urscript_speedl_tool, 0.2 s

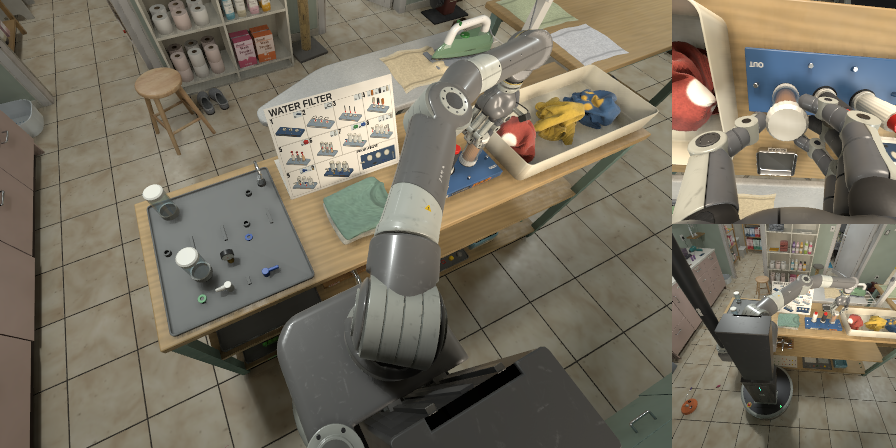R 470 736 761, 0 100 0, -90 0 -44, 51, tips 0 -34 175, 30 27 177, 0 40 178, -30 26 177. Base. Head -26 60. Camera 891, 0 87 50, 100 0 0

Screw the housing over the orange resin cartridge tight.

speedl(in_tool([0.002, 0.001, 0.000, 0.03, 0.02, 0.30]), a=5)
rq_move(194)
set_thumb([0.000, 0.000, 0.000])
set_index([0.000, 0.000, 0.000])
set_middle([0.000, 0.000, 0.000])
set_ring([0.000, 0.000, 0.000])
set_base([0.000, 0.000, 0.00])
set_head([0.00, 0.00])
